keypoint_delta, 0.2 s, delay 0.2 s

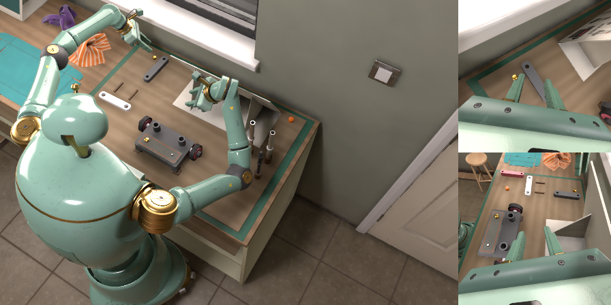R -134 1218 898, -63 70 34, 28 -21 94, 38. L -337 1308 1238, 55 83 4, 21 -10 -97, 40. Base. Camera 2248, 0 88 48, 100 0 0

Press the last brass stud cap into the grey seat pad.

R500500500 L484568515540469543529459541 B500500500
